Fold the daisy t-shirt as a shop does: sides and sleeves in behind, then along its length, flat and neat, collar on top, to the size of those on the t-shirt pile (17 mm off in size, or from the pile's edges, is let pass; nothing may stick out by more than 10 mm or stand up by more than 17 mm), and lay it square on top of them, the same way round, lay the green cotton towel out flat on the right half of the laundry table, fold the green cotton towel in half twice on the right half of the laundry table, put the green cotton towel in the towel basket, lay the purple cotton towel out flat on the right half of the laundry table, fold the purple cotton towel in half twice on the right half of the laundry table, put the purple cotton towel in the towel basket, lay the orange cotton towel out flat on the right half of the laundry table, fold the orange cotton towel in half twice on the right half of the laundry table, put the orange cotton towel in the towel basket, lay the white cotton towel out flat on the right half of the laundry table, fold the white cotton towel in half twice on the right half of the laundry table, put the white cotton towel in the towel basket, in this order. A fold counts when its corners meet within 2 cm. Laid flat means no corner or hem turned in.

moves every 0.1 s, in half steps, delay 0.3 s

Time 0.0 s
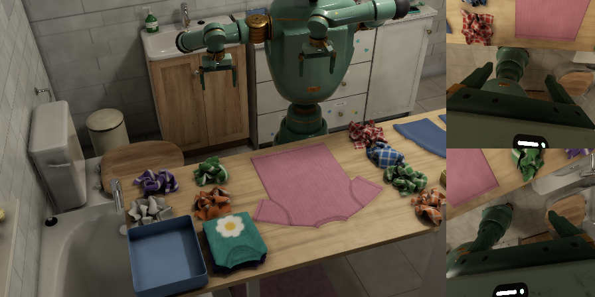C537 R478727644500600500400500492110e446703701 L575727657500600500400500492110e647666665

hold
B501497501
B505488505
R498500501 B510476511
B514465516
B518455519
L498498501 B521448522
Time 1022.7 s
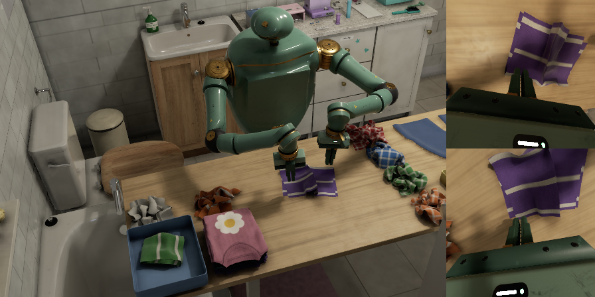C537 R541790575511599506599490498000e472759599 L581791591488599494401488500000e641747642

R495518520496500499500 L508518456504500501500
R496512516 L504510470
R496504509498500501500 L500504485500500500500
hold
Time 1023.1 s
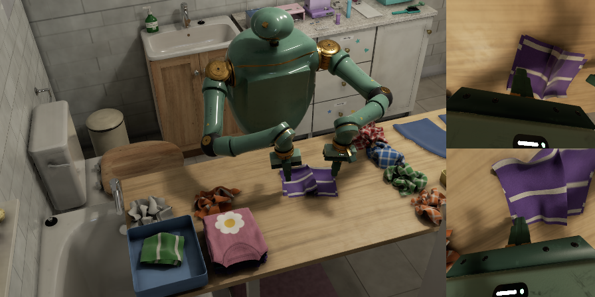C537 R540795579511599501599489499000e470764602 L583795581487599499401487500000e636748638

hold
hold
R504508501 L496506501
R508518500 L490516503
R514528498 L486526502
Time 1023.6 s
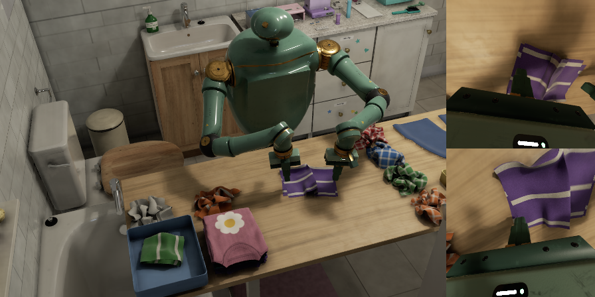C537 R539796580511599500599489499000e468766603 L584796578487599500401487500000e633748636

R514530498 L484532502499500498500
R513530501 L486532502
R508524500499502498500 L490528503
R504518499 L496520501
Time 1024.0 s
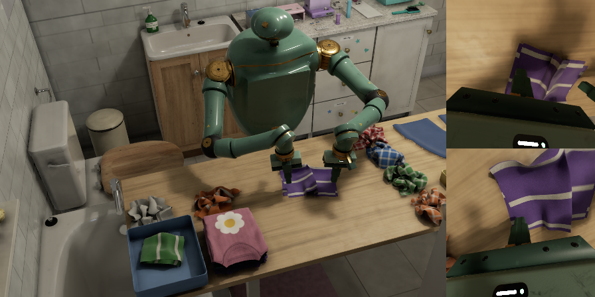C537 R541800580511599500599489499000e470768604 L582799578487599500401487500000e632750636

R502512499 L500512500
R500508500 L500508500
R500504500 L500504500
L501502502
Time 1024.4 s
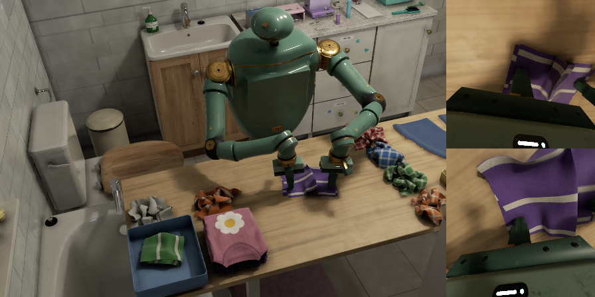C537 R543805580512599500599488498000e472772606 L580806578488599500401488500000e630754636

hold
hold
R496500501 L502502501
R494500500 L507504502
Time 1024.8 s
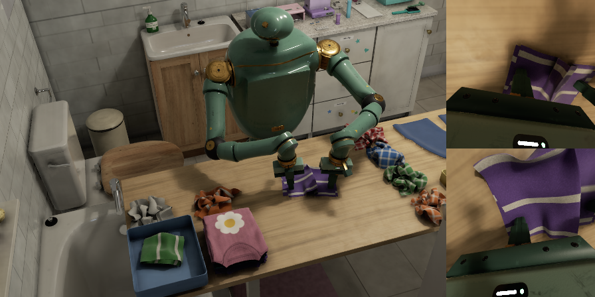C537 R543806580512599500599488498000e472773607 L580807578488599500401488500000e630754636

R490502501e495506505 L509504502
R488502501e493508506 L513502501
R488502501 L515502500
R486502502 L515502500
R484500500 L515504500
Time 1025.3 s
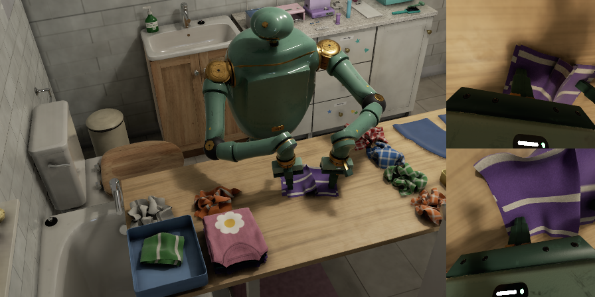C537 R542806580512599500599488498000e471773607 L581807578488599500401488500000e630754637

R484500500 L513504501
R484500502 L513504501
R484500502 L515504500
R484500502 L516504500
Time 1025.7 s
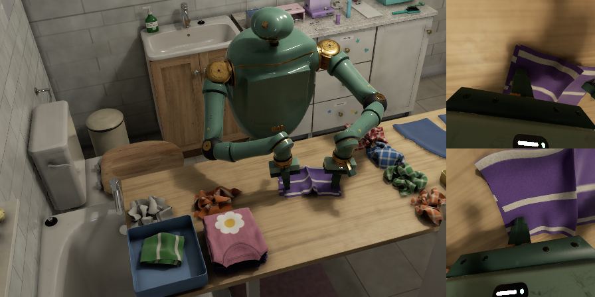C537 R539806580512599500599488498000e469774608 L583807578488599500401488500000e632754637

R486500502 L515504500
R489500499 L513504501
R491500498 L511504501
hold
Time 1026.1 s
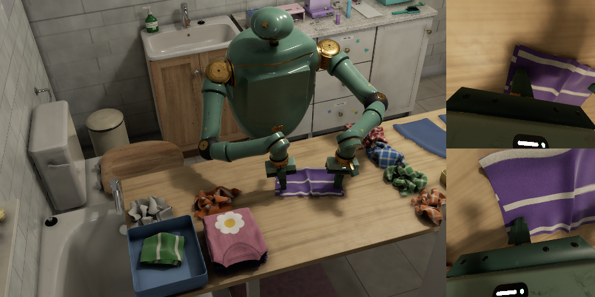C537 R535806580512599500599488498000e465774608 L586807578488599500401488500000e633754638

hold
hold
R501500502
R499500502
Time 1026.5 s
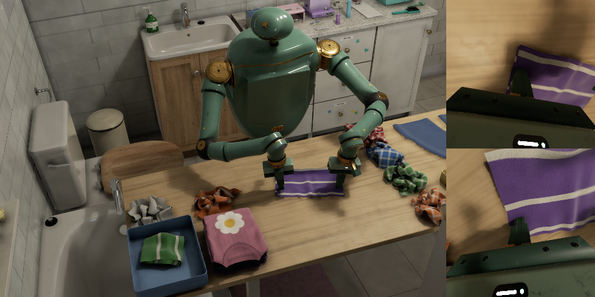C537 R534806580512599500599488498000e464774608 L587807578488599500401488500000e634754638

R497500503
R495500505
R493500506
R493502504
R495502504
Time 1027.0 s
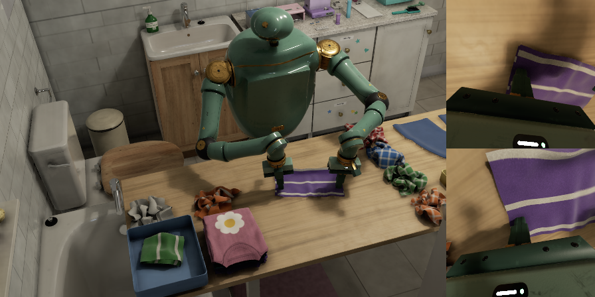C537 R533806581512599500599488498000e463774608 L587807578488599500401488500000e634754638

R495500504
hold
hold
hold
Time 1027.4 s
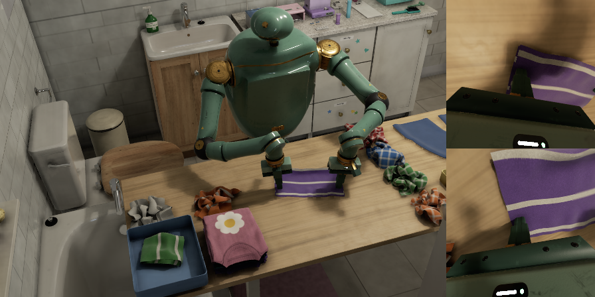C537 R532806581512599499599488498000e462774609 L587807578488599500401488500000e634754638

R500492500 L502496501
R500484500 L502488499
R500480500 L502480499
R500480500 L502478501
R501488502 L501484502
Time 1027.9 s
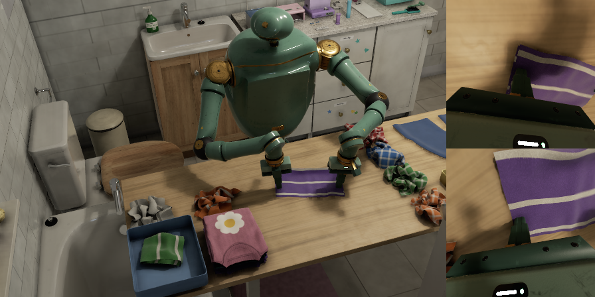C537 R532805581512599500599488498000e461773609 L588806578488599500401488500000e634754638

L500494500
hold
R498498501
R500498500500500500540 L499498504500502500540
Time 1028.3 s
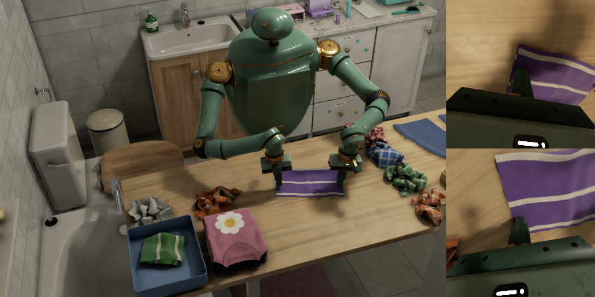C537 R532802582512599500599488498000e461771607 L588803578488599500401488500000e634752638

R501494496502500501540 L496494516498502501540
R505488488504500501540 L491488527496500499540
R509482481507502502530 L487482541493500498531
R514478475509502502500 L481478551491502498500
R522478475511502501500 L476478556489504499500e527500522
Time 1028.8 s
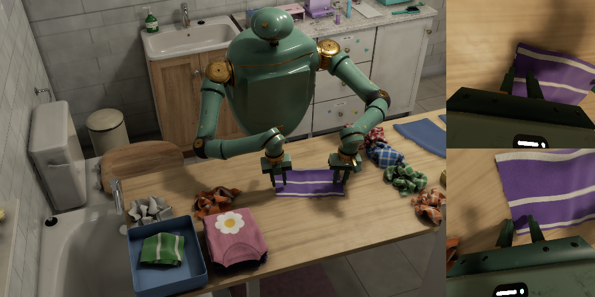C537 R532802581512599500599488498040e461770606 L588802579488599499401488501039e635752639

R529480477511502503500 L472480558489502497500e522502519
R542486480512502505500 L467488553488502495500
R551492482512502507500 L459494545490502493500
R557498488508502508500 L446500530492502492500
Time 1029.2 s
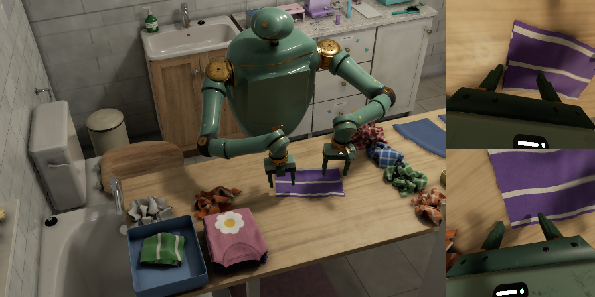C537 R535798576510599507599490496070e466765602 L584798589489599493401489503070e642751643

R560504498504500507500e577490501 L440502515494500493500
R561508504502500506500 L435506504496500493500
R558508507500500506500 L435508497498500492500
R548506507499500504500 L446506494
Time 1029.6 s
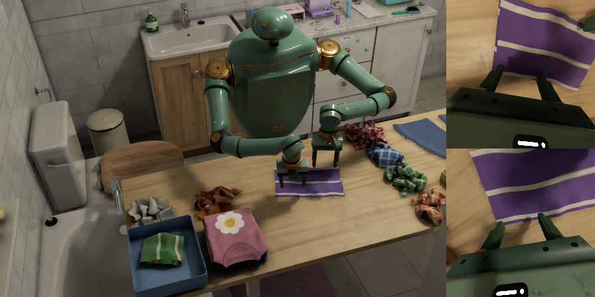C537 R545796572505599516600495494070e481759599 L575797598494599484400495505070e641751642

R533506507501500502500 L463504494498500499500
R518504505 L481502497
hold
hold
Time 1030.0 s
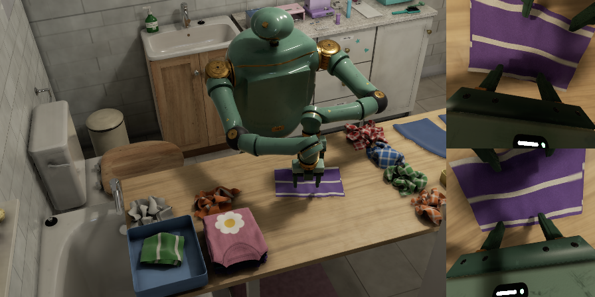C537 R557798573501598517600500494070e495757600 L562798598499598482400500505070e630750635

hold
hold
R501508502 L500508500
R500518500 L500520500
R502526499498500501500 L500528500
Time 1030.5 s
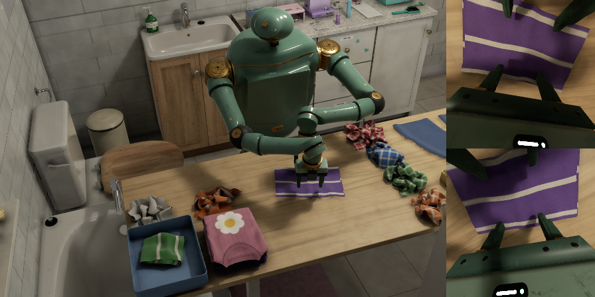C537 R559799573501598518600500494070e498757601 L560799597499598481400500505070e628750634

R502528501 L501528502500502500500
R502522501 L501522504e498522507
R501514502 L501514502e498516507
R498510501 L501510502e499512504
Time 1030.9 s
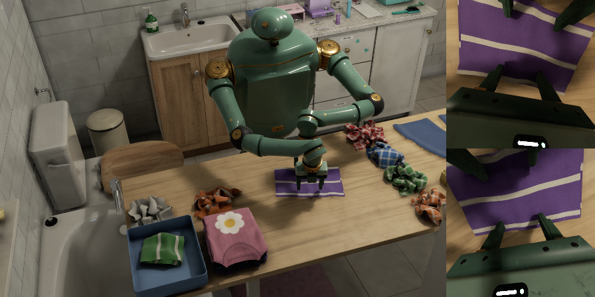C537 R559802573501598517600500494070e498759602 L560802597499598481400500504070e627753634

R498510501 L501510502
R500508500 L502510501
R500508500 L502508501
hold
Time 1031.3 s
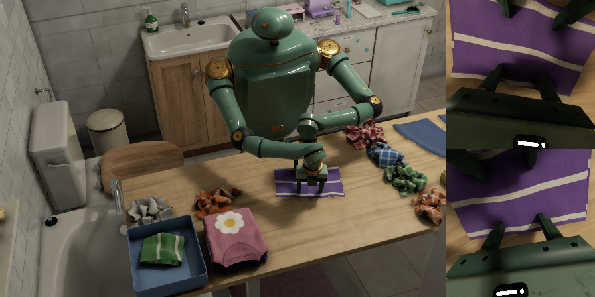C537 R559806573501599517600500494070e499761603 L560806597499598482400500505070e627756636

hold
hold
R500508500500500500495 L501510502502500499495
hold
R498508501501500502495 L502508501502500499495
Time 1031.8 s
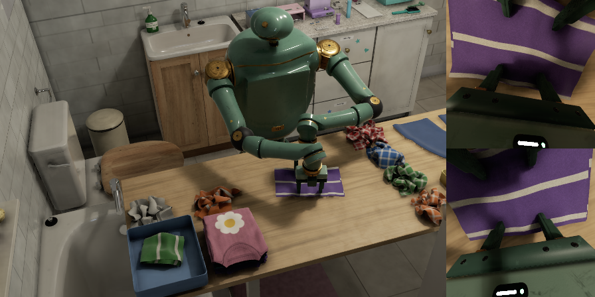C537 R559806573501599517600500494070e499761603 L560807597499598481400500505071e627757636

hold
R498508501502500499495 L502510499500500500495
hold
R498508501501500502495 L500508500502500499495
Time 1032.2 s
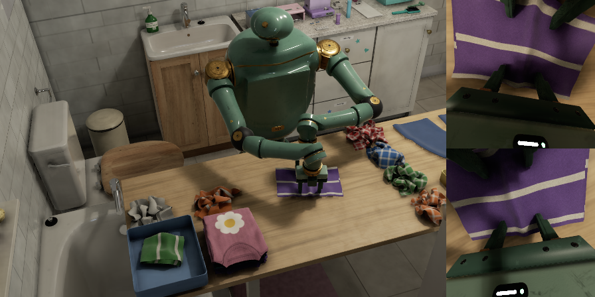C537 R560806573501599516600500494061e499761603 L560807597499598482400500506061e627757636

hold
R500508500500500500495 L501510502500500500495
hold
R498508501501502502495 L502508499500500500495
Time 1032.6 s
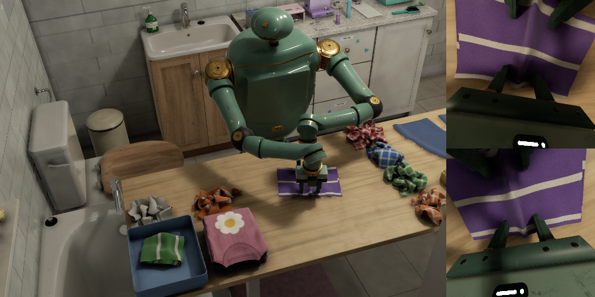C537 R560806573501599517600500494051e499761603 L560807597499598482400500506051e627757636

hold
R498508501502500499495 L500510500502500499495
hold
R498508501501500502495 L501508502500500500495
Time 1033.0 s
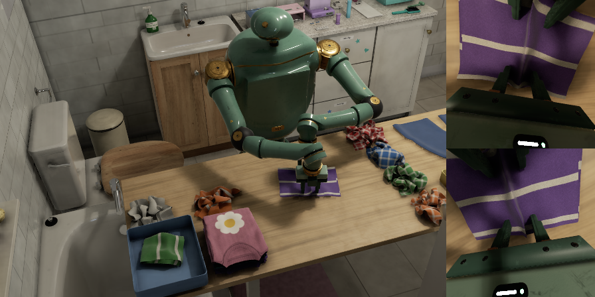C537 R560806573501599516600500494041e499761603 L560807597499598481400500506042e627757636

R498508501501500502500
L502510499502500499497
hold
hold
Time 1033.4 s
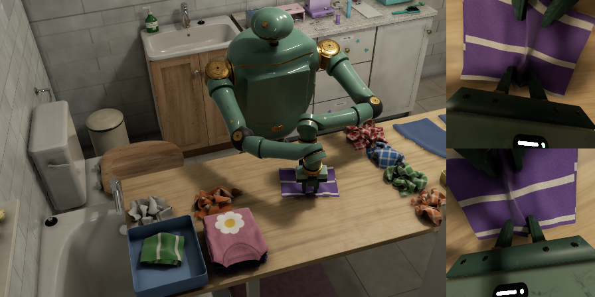C537 R560806573501599517600500494032e499761603 L560807597499598481400500506033e627757636

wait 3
L500508500500498500505
hold
L502510499500500500497
hold
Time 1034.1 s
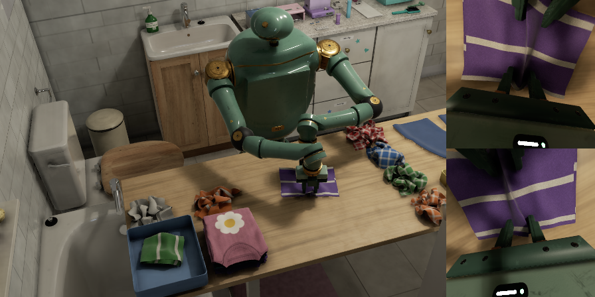C537 R560806573501599517600500494032e499761603 L560807597499598482400500506030e627756636

hold
L500508500500500500497
hold
hold
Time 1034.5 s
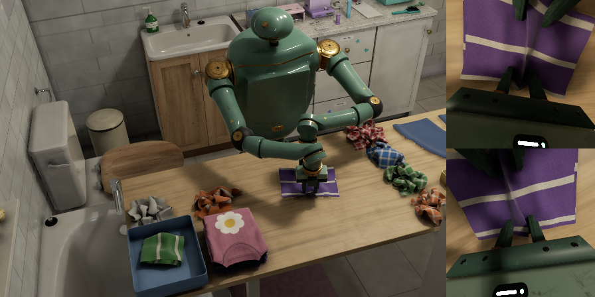C537 R560806573501599517600500494032e499761603 L560807597499598481400500505033e627756636

R498508501500500500495 L501508502502500499495
hold
R498506499501500502495 L500508500500500500495
hold
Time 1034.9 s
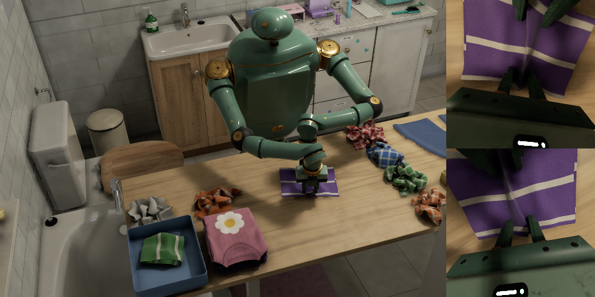C537 R560806573501599517600500494030e499761603 L560807597499598481400500505025e627757636

R498506501500500500495 L500508500500500500495
hold
R498506499500500500495 L501508502502500499495
hold
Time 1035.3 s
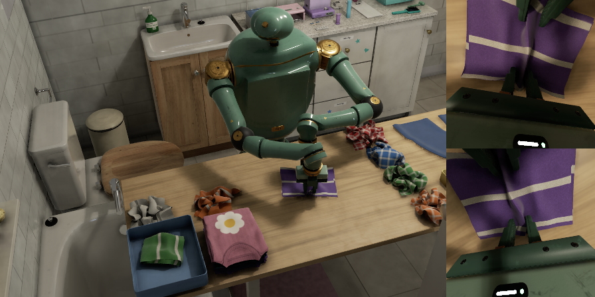C537 R560806573501599517600500494018e499761603 L560807597499598481400500505017e627756636

R500506500501500502496 L500508500500500500497
hold
R498506501500500500496 L500508500500500500497
hold
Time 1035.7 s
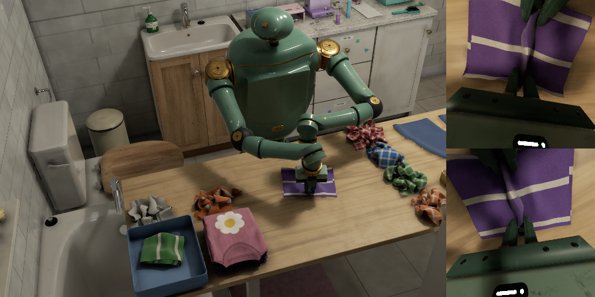C537 R560806573501599517600500494013e498761603 L560807597499598482400500505009e627756636

R498506499500500500497 L501508502502500499497
R499506498501500502497
hold
R498506501500500500497 L500508500500500500505
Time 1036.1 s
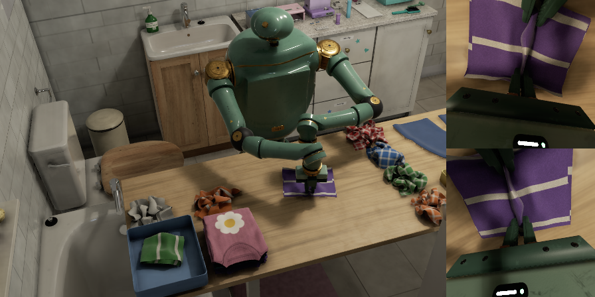C537 R560806573501599516600500494012e498761603 L560807597499598481400500505003e627756636

R498506501500500500497
R498506499500500500497
R498506499501500502497
R498504501 L501506502
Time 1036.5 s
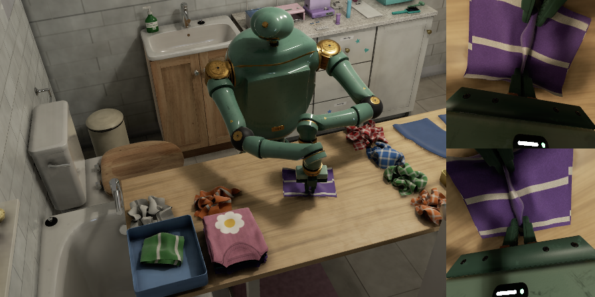C537 R560806573501599517600500494011e499761603 L560807597499598481400500505003e627756636

R500502500 L501504502
R498498501500500500497 L498500501
R498494501 L499496502
R498492501500500500497 L499494502
R500490500 L501492502
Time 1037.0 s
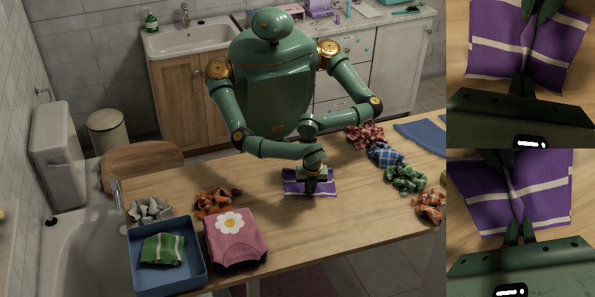C537 R560806573501599517600501494011e499761603 L560807597499598481400500505003e627756636

hold
hold
hold
hold
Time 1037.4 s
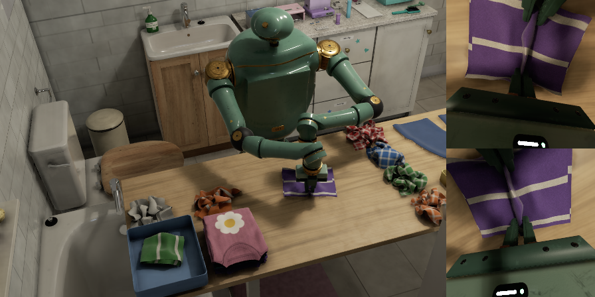C537 R559805573501599517600500494011e498760603 L560806597499598481400500505003e627755635

R499500502500500500519
hold
hold
hold
hold
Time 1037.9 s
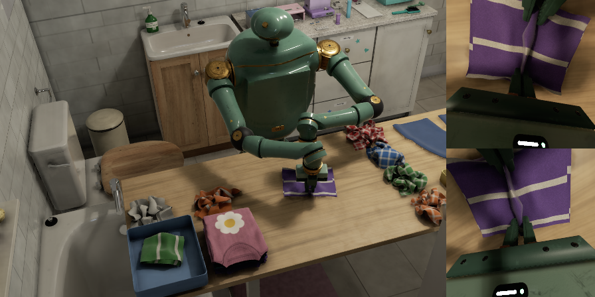C537 R559805573501599517600500494026e498760602 L560805597499598481400500505003e628755635

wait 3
R498498501
R496498501
R492498500
R490498501
R490496501
R492494502
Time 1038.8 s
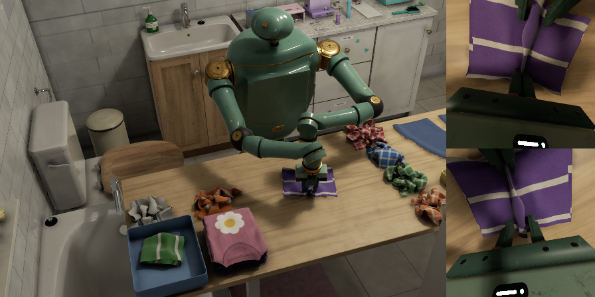C537 R559805573501599517600500494030e498760602 L560805597499598481400500505003e628755635

R492492502
R490492503
R492496502
R494498502
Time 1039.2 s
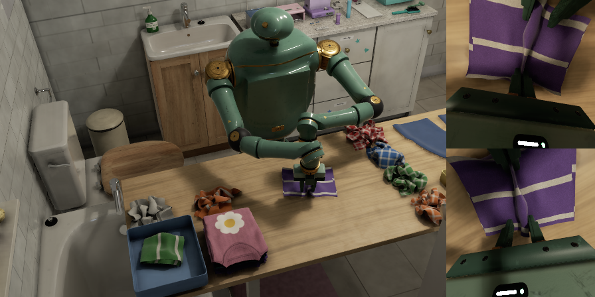C537 R557804573501599517600500494030e496760602 L560805597499598481400500505003e628755635

hold
hold
hold
hold
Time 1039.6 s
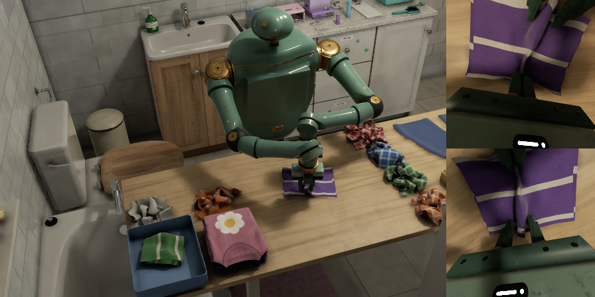C537 R556803573501599517600500494030e494760601 L560805597499598481400500505003e628755635

R500502506504500499500
R501504510508500500500
R500504515510500499500
R502502514510500499500
R500502508
hold
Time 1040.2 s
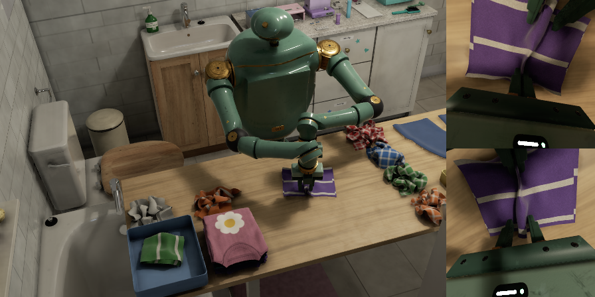C537 R556804574501598520600500494030e494760601 L560805597499598481400500505003e628755635

hold
R502500501500500500497
R502500501500500500509
R502500501500500500497
